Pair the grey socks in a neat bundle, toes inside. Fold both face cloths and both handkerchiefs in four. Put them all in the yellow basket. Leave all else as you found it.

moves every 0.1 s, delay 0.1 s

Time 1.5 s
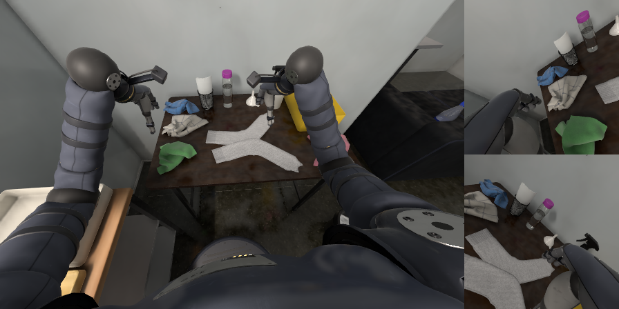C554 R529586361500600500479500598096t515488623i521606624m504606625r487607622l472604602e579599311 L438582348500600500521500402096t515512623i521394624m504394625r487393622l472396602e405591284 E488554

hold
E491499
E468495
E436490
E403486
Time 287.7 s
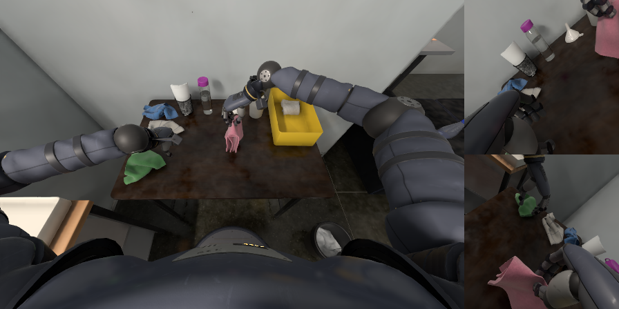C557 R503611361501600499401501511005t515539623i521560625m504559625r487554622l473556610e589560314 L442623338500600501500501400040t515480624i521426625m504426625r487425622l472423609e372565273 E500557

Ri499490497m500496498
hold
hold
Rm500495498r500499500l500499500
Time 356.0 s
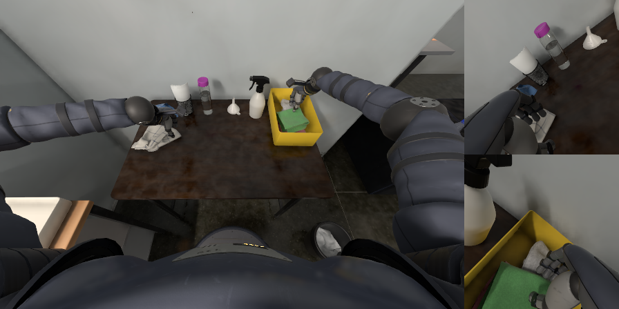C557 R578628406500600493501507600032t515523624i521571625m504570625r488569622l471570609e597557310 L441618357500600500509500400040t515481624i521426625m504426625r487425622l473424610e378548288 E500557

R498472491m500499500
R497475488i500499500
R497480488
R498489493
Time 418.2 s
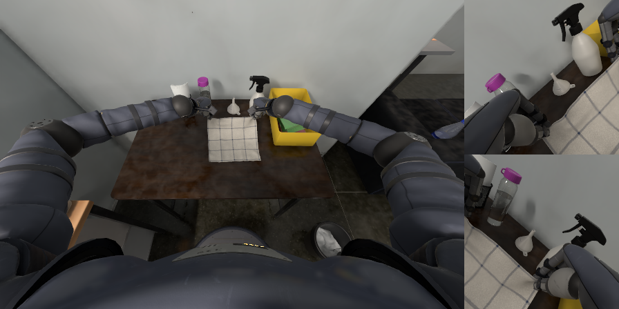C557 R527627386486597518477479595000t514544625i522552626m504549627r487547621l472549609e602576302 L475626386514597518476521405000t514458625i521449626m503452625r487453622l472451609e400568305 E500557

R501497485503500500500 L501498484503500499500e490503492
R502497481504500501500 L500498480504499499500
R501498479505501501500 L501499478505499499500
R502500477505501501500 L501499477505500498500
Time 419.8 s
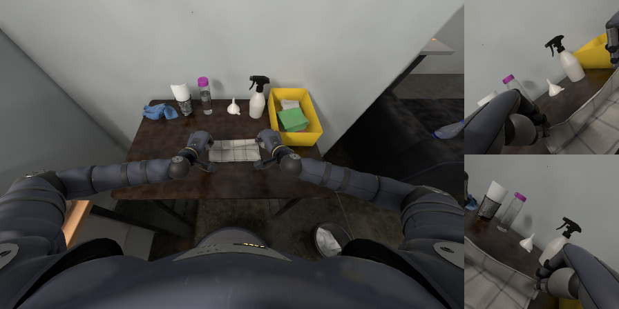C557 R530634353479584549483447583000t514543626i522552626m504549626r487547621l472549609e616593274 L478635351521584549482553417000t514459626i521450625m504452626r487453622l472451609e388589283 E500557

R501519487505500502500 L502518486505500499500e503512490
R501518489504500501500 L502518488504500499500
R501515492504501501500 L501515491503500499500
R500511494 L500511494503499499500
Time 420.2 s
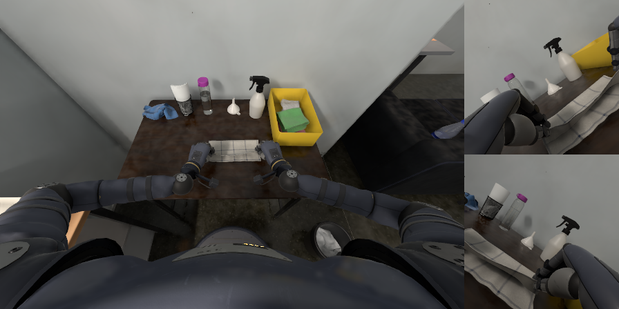C557 R530643348478580556484440579000t514543626i522552626m504549626r487547621l472549609e615601265 L479643345523580556484560422000t514459626i521450625m504452626r487453622l472451609e389596277 E500557

R500505497501500500500 L500506497
L500502499500500500500
hold
hold
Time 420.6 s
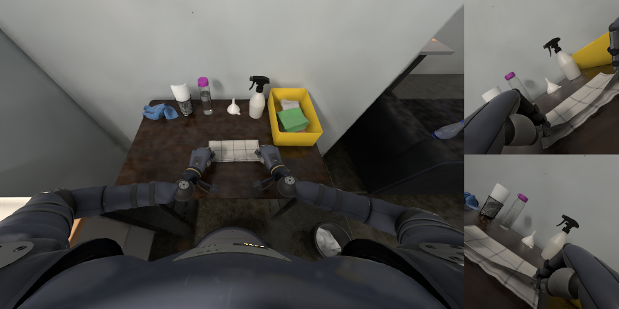C557 R530645347478579558485439578000t514543626i522552626m504549626r487547621l472549609e615601264 L479646344523578558485561423000t514459626i521450625m504452626r487453622l472451609e390598276 E500557

R500500500
Rt502515495 Lt502486495i500509497
Rt502509497i499495498m500499498r500503501l500503501 Lt502490497i500505498m500500499r500497500l500497501
Rt501499499i499503500m500506499r500509501l500507501 Lt501500499i500497500m500493500r500492500l499494501
Rt501492499i499508500m500511500r500508500l500511501 Lt500506499i499490501m500488501r500491500l500489501
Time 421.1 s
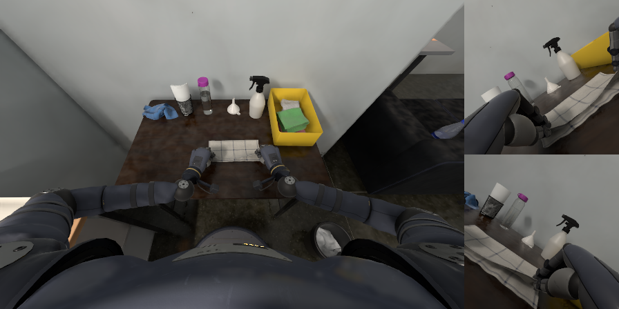C557 R531645347478579558485439578000t514543625i522552626m504549626r487548622l472551609e615601264 L479646344523578558485561423000t515460626i522451625m504452626r487452622l472449609e390597276 E500557

Rt501491499i499510500m501510499r500511500l500507500 Lt501506498i500487501m500489499r500492500l500492500
Rt501491499i500506499r500506500l500505499 Lt502505498i500487500m500494499r500494500
Rt500496500i500502500m500502500r500504500l500503499 Lt501503499i500491499l501497499
Rt500499500i500499499 Lt500501500i500499499
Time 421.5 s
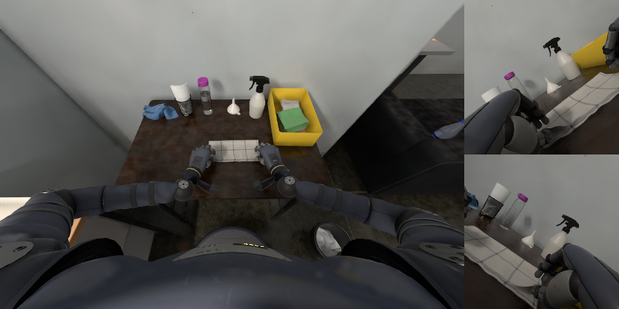C557 R531645347478579558485439578012t515534624i521561626m504560625r487559622l472560609e615601264 L479646344523578558485561423011t515466624i521440626m504440625r487442622l472440610e390597276 E500557

Rt500496500i500504500m500504500r500505500l500507500 Lt500505501i500497500m500495501r500494500l500493500
R500499499i500504500m500504500 L500499499i500498500
R500498498 L500498498m500495500r500495500l500495500
R501497496t500496500i500503500m500503500r500504500l500503500 L500497496t500503500i500497500m500497500r500496500l500497500
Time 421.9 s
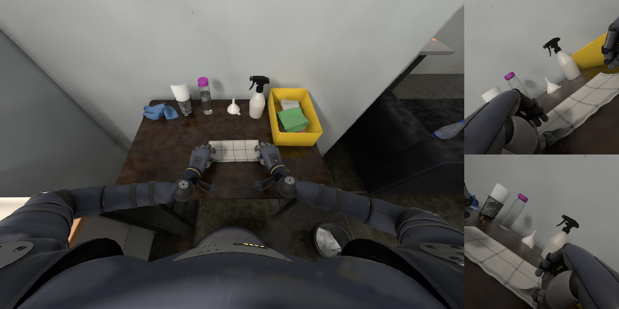C557 R530645346478579558485439578018t515530624i521564625m504564625r487564622l472566609e615601264 L479645343523578558485561423019t515470624i521436626m504436626r487436622l472434609e390597276 E500557

R501497494e503497500 L500496494
R500497493t500498500m500502500e503497500 L500496493t500502500m500499500
R499496492 L500497492
R500494490 L499495490
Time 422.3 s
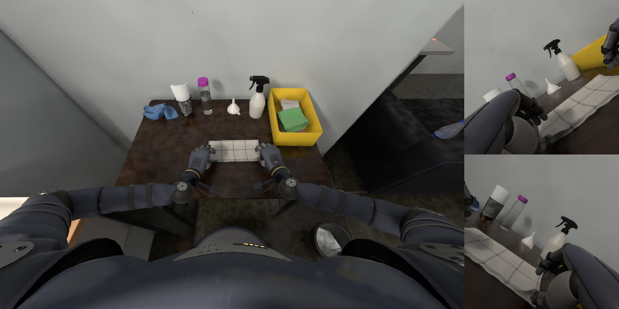C557 R531643343478579558485439578024t515527624i521566625m504566625r487567622l472569609e616600263 L479643340523579558485561423024t515472624i521434626m504434625r487433622l472432609e389597274 E500557

R501492488 L499492488
R502488487 L498487487
R503485489 L497485489e493492498
R502489494 L498490494
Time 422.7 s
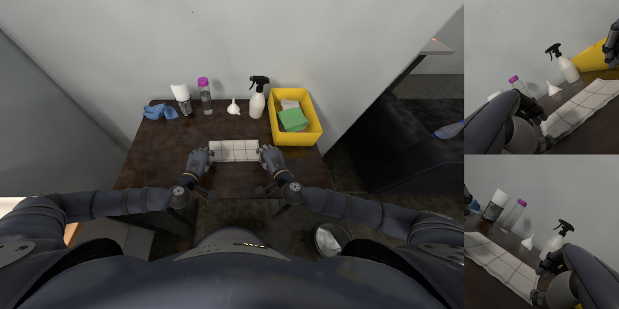C557 R531638338478578558485439578024t515527624i521566625m504566625r487567622l472569609e619598261 L478638335523578558485561423024t515473624i521433626m504434625r487433622l472432609e386595273 E500557

hold
L500500500
hold
L499499501
R499496502497500499500 L495497503499499501500
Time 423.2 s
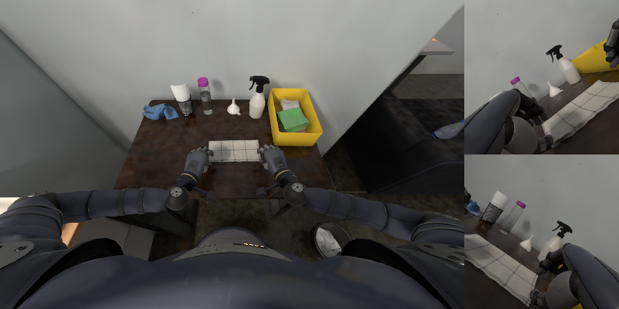C557 R532638337478579558485439578024t515527624i521566625m504566625r487567622l472569609e619597260 L478638335523578558485561423024t515473624i521433626m504434625r487433622l472432609e386595272 E500557

R498493505493500498500 L490494507498499501500
R496490507489499496500 L484490511496498502500
R495487508486498495500 L479488513495497503500
R494486509484497494500 L477486515495497503500
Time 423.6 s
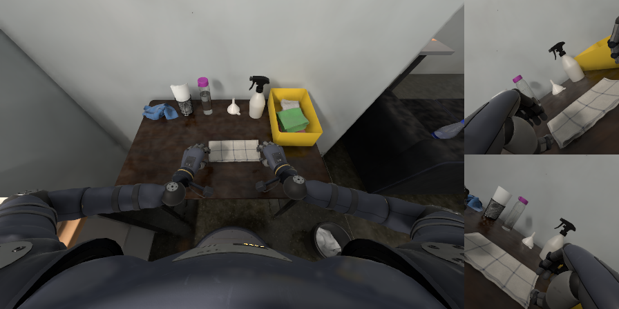C557 R530634339481586547482450585024t515527624i521566625m504566625r487567622l472569609e619593268 L472634338519582555485557420024t515473624i521433626m504434625r487433622l472432609e382589273 E500557

R494486509484496493500t500497500i500503500m500503500r500502500l500503500 L476486516494497503500
R494487509484496493500e494480533 L475486516494496504500
R494488509484496493500i500502500r500502500 L476487515495496504500
R493489508485495494500 L477488515495497503500e491479502
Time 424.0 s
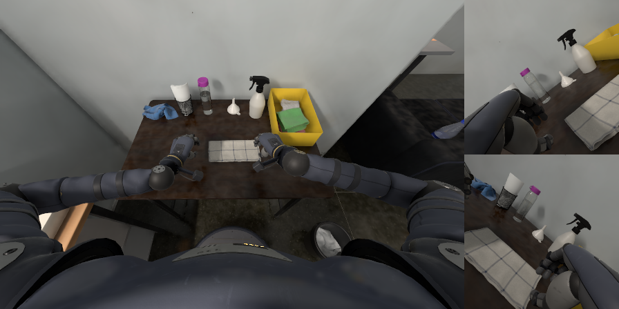C557 R528629343488596524473474593029t515525624i521569625m504569625r487569622l472571609e617585282 L461629345512587548487550414024t515473624i521433626m504434625r487433622l472432609e377580273 E500557

R493490508487495494500 L477489515494497502500
R493492507490495495500 L478490515495497502500
R493493507491495495500t500498500i500502500m500502500r500502500l501502500 L479491515496497502500
R494495507494495496500 L480493514496497502500
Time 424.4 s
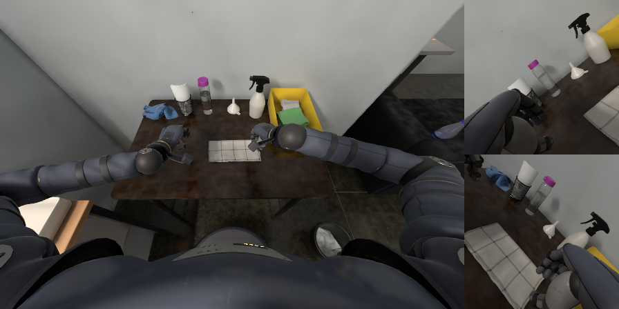C557 R526625346496600506464493593029t515525624i521569625m504569625r487569622l472571609e612580292 L451624351507591542489542410024t515473624i521433626m504434625r487433622l472432609e374572273 E500557

R493497506496495497500r500502500 L481496514496497502500t500504500i500497500m500496500r500497500l500496500
R493499505498494498500l500501500 L483498514496497501500i500496500r500496500
R493499504500494498500 L483499514497498501500r500497500
R494500504501494499500 L483499513497498501500
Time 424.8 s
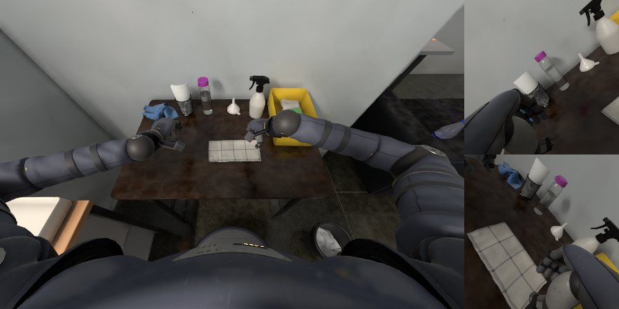C557 R523624348500600500457500590033t515523624i521571625m504571625r487572622l473573609e609578295 L443623357503593537492537407029t515475624i521431626m504431625r487430622l472429609e373569273 E500557

R493501504501493499500 L483499513497497501500
R493502505501492499500 L484500512497498500500
R493502505501491499500t500497500i500503500m500503500r500503500l500503500 L484500512497498500500
R493502504500490500500 L484499513497498501500e500492504
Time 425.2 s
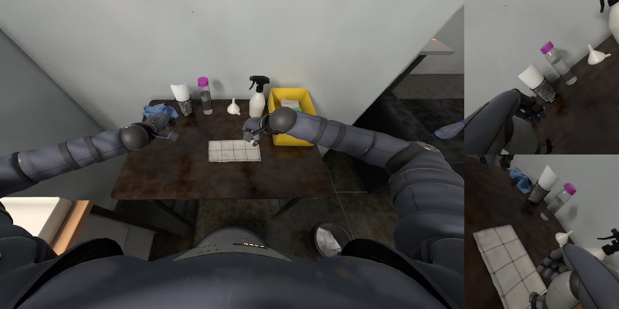C557 R520624350502600501446500584033t515523624i521571625m504571625r487572622l473574609e606578298 L435623363501595532495532405032t515476624i521430626m504430625r487429622l472428609e372567273 E500557

R493503504500489500500 L485499513497498501500
R493504504500489500500 L486500512497498500500
R493504503500488500500 L486500512497498500500
R493505504500487500500 L485499512497497500500
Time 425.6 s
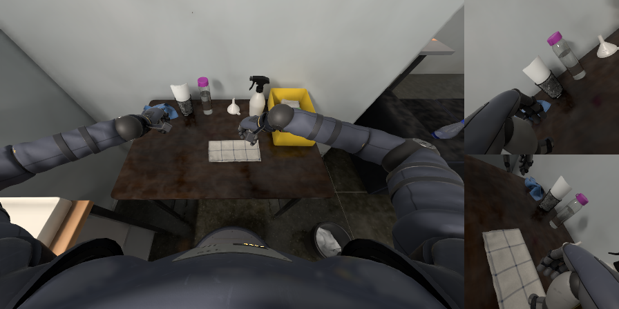C557 R516626352502600502432500574039t514520624i521574625m504574625r487575622l473576609e605577299 L428623368500596527498527404032t515476624i521430626m504430625r487429622l472428609e372564275 E500557

R493506504500487500500e497495505 L486499511497498500500
R492506503500486501500 L487500511498498500500
R492507503500485501500t501497500i500503500m500502500r500502500l500502500 L487500511498498500500
R492509503500485501500 L488499511498498500500
